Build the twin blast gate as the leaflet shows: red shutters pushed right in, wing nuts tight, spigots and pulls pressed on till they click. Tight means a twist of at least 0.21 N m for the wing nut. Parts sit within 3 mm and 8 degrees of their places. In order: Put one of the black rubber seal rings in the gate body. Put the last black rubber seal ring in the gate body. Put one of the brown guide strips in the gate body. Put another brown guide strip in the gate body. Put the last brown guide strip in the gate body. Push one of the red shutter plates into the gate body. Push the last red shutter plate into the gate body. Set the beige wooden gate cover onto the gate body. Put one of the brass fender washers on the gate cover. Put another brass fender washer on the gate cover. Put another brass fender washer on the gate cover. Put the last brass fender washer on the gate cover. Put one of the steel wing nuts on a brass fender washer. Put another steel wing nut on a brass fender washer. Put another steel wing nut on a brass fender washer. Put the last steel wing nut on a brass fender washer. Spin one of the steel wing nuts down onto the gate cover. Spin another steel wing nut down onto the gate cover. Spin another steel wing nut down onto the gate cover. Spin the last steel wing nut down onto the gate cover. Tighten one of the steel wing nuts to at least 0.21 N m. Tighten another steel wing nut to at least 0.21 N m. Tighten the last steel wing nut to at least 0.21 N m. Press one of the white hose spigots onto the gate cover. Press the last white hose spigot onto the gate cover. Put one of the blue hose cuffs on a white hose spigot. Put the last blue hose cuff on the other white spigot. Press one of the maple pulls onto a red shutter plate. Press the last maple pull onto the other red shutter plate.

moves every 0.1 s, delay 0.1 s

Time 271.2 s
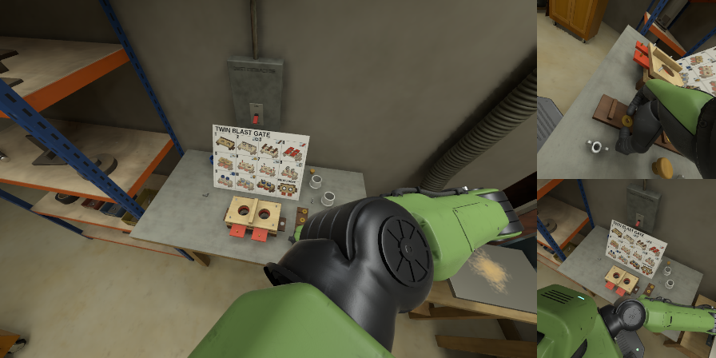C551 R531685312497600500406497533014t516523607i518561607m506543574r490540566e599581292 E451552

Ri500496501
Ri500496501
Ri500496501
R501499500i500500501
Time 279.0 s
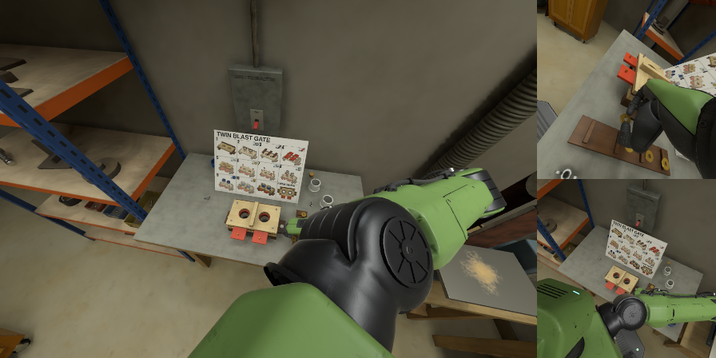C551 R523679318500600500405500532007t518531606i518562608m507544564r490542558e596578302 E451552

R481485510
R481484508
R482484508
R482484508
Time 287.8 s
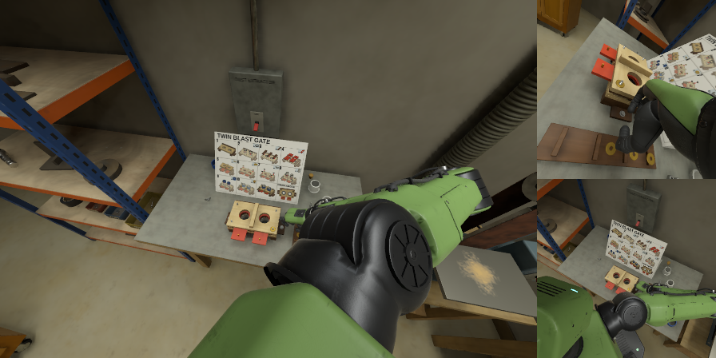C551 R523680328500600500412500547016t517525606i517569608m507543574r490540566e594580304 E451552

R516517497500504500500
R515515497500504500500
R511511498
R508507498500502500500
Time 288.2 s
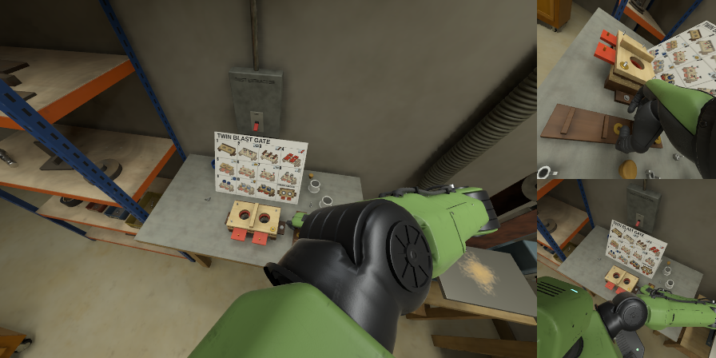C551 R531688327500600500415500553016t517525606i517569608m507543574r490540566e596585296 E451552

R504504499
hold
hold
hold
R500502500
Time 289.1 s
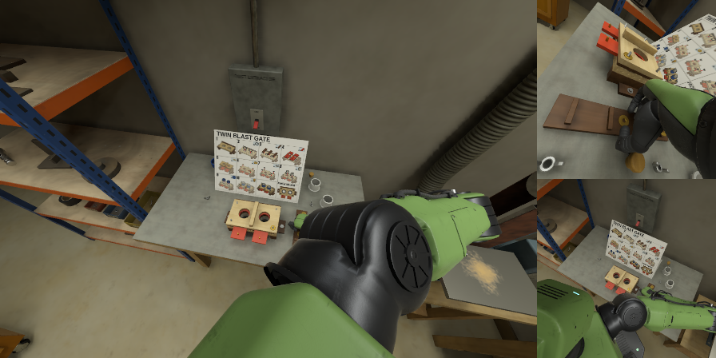C551 R532689326500600500416500554016t517525606i517569608m507543574r490540566e597585293 E451552

R500502500
hold
hold
hold
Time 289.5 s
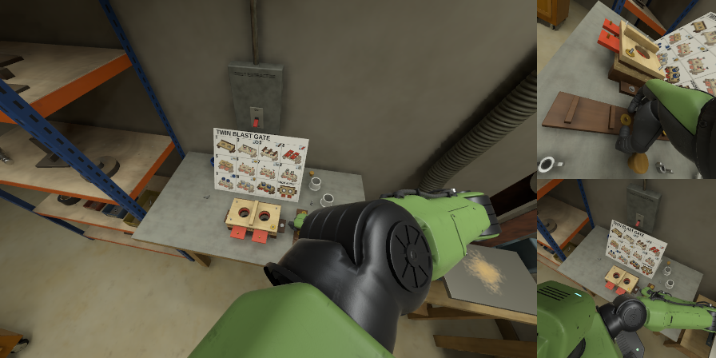C551 R532689326500600500416500554016t517525606i517569608m507543574r490540566e597586294 E451552

Rt501505500i501495500
hold
Ri500495500
Rt500502500i500495500
Ri501495500
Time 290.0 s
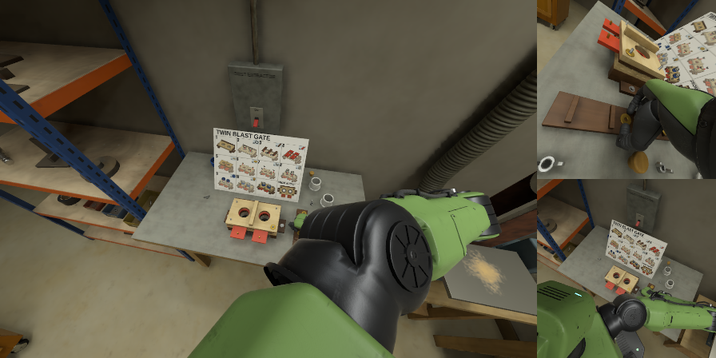C551 R532689326500600500416500554010t518529606i518564608m507543574r490540566e597586294 E451552

Rt500501500i501495500
Ri500499500
Rt500501499i500498499r500500499
Rt500503498i500497498m500500497r500500497
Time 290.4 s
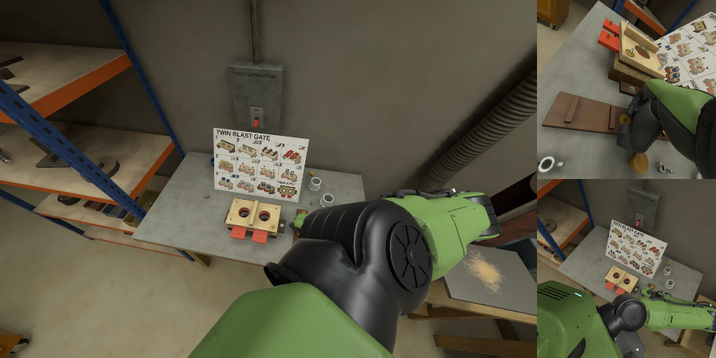C551 R532689326500600500416500554007t518529607i518560608m507543574r490540566e597586294 E451552

hold
Rt500504498i501495498m500500497r500500497
Rm500500497r500500497
Rm500500497
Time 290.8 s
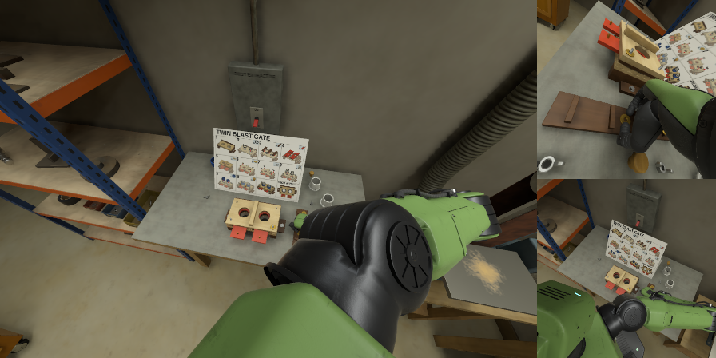C551 R532689326500600500416500554007t518530607i518561608m507543571r490540563e597586294 E451552

Rm500500497r500500497
hold
Rm500500497r500501498
hold
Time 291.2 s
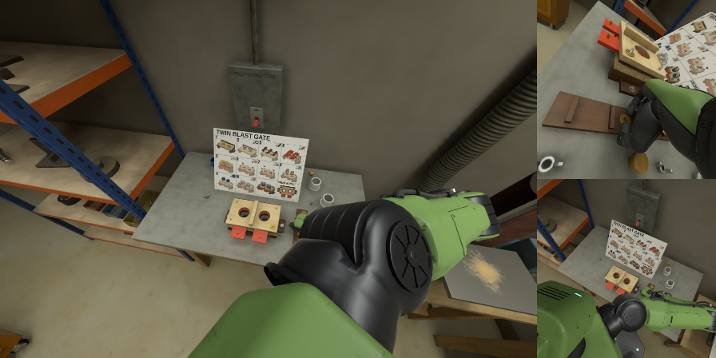C551 R532689326500600500416500554007t518531607i518561608m507544568r490540559e597586294 E451552

hold
Rm500501499r500501499
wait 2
R500498500
R500492500e500493500
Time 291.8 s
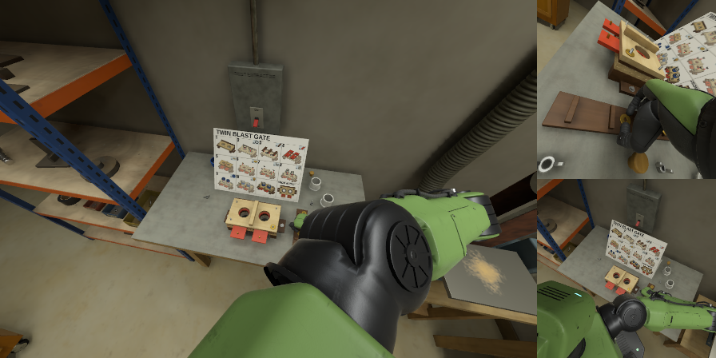C551 R532689326500600500416500554007t518531607i518561608m507544565r490542558e597586294 E451552

R500486500e500486500
R500485499e500485500
R500490499e500490500
hold
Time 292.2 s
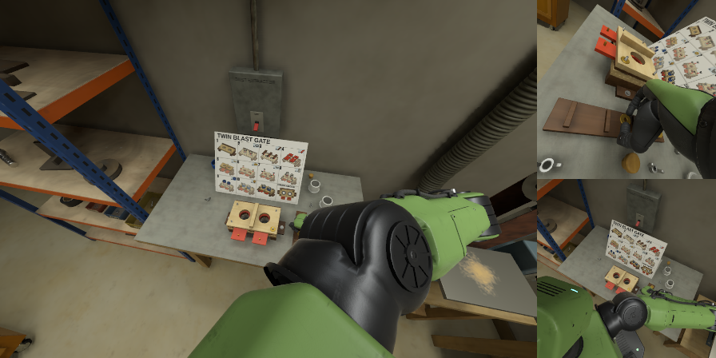C551 R532689326500600500416500554007t518531607i518561609m507544565r490542558e597586293 E451552

hold
R499500501
R497497503500499500500
R495493506
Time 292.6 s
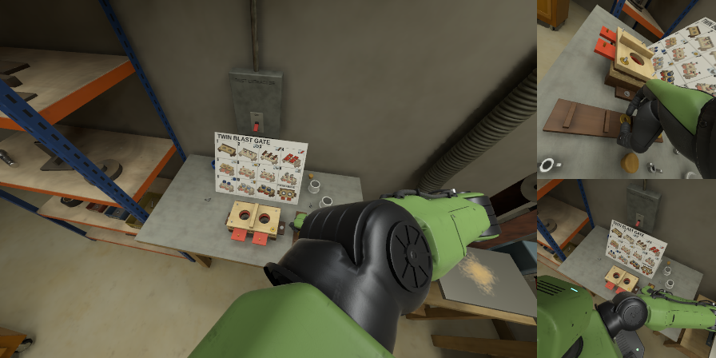C551 R532689327500600500416500554007t518531607i518561609m507544565r490542558e597586293 E451552

R493490509500498500500
R491488512500498500500
R488486514500497500500
R485485514500497500500
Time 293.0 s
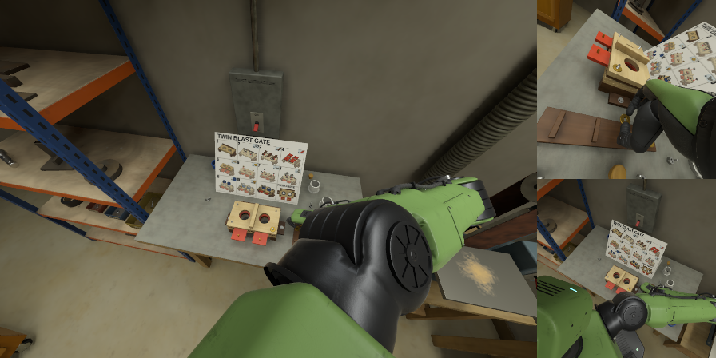C551 R529685331500600500414500551007t518531607i518561609m507544565r490542558e595582300 E451552

R484484514500497500500
R484484514500497500500
R484484514500497500500
R484484513500498500500
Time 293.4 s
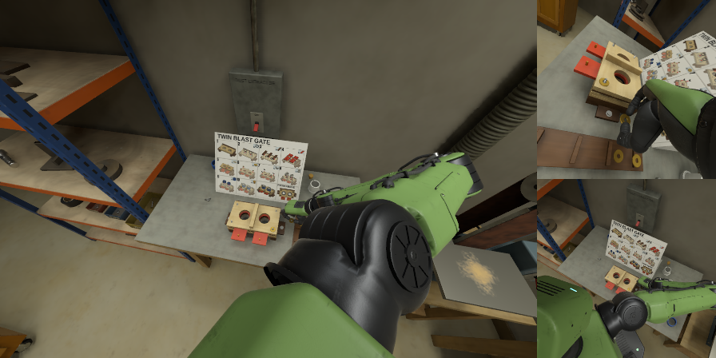C551 R522678337500600500412500547007t518531607i518561609m507544565r490542558e592576311 E451552

R483484513500498500500
R482483513500498500500
R482483512500498500500
R482484511500498500500
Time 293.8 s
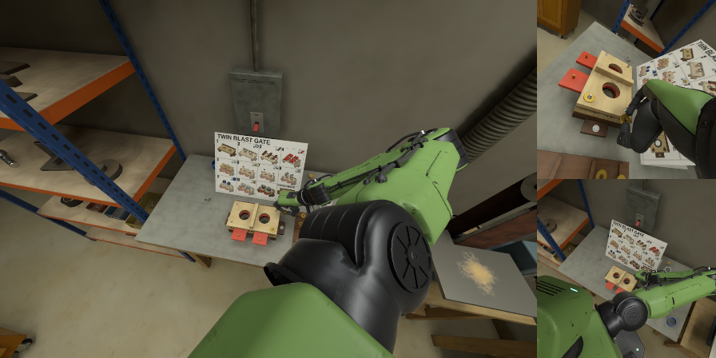C551 R515671343500600500410500544007t518531607i518561609m507544565r490542558e586569321 E451552

R483485510500498500500
R485487509501498500500
R489490507
R492493505
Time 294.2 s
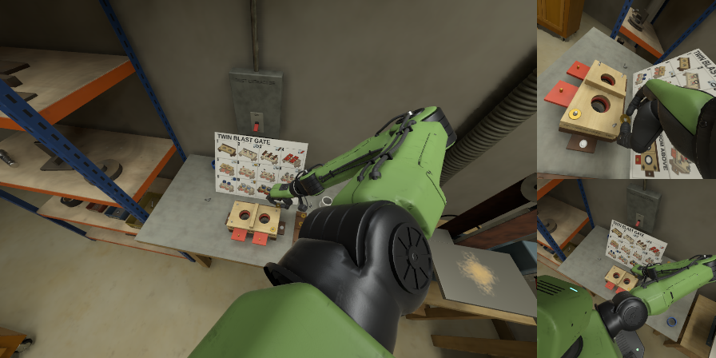C551 R508665347500600500409500542007t518531607i518561609m507544565r490542558e580562329 E451552

hold
R498499501
hold
hold
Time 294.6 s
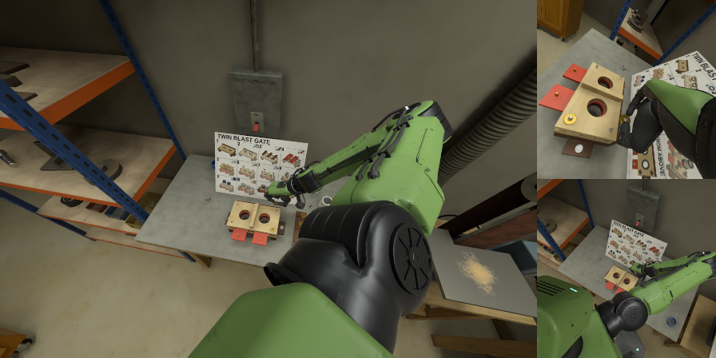C551 R507663348500600500409500542007t518531607i518561609m507544565r490542558e578560331 E451552

hold
R500505499e499504500
R500513499e499512501
R500521500e500520500
R500524500e500523500
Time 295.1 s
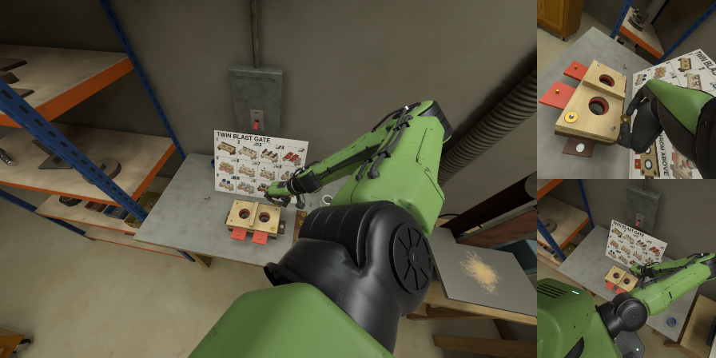C551 R507663348500600500409500542007t518531607i518561609m507544565r490542558e578559332 E451552

R499522500e499521501
R499515500e499514501
hold
hold
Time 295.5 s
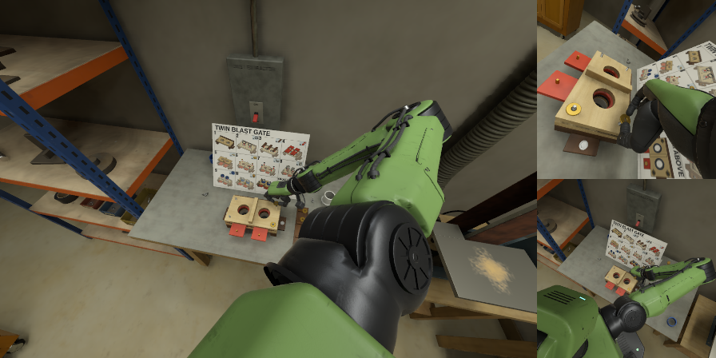C551 R507663348500600500409500542007t518531607i518561609m507544565r490542558e577560331 E451552

hold
hold
R501501498
R502502497
